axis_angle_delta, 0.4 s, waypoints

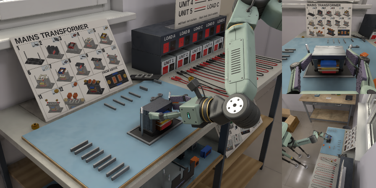R 711 289 92, 93 -13 -33, -14 -99 0, 95. Base. Camera 340 949 512, 51 -74 -44, -82 -57 0

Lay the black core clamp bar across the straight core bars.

position: 0.0 0.0 -0.1; gripper: 11.0
base: 0.0 0.0 0.0
